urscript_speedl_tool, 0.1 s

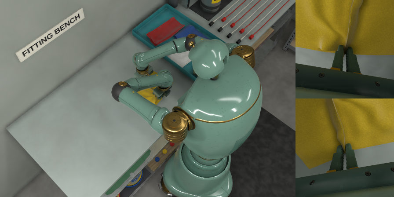R -5 1555 983, 11 99 -11, -70 0 -71, 8. L 85 1555 897, -6 100 6, 70 0 72, 8. Base. Camera 2330, 1 87 49, 100 -1 0

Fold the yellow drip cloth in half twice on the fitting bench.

speedl(in_tool([-0.001, -0.001, 0.005, 0.00, 0.00, 0.00]), a=5) # right
rq_move(228) # right
speedl(in_tool([-0.005, -0.001, 0.009, 0.00, 0.00, 0.00]), a=5) # left
rq_move(226) # left
set_base([0.000, 0.000, 0.00])
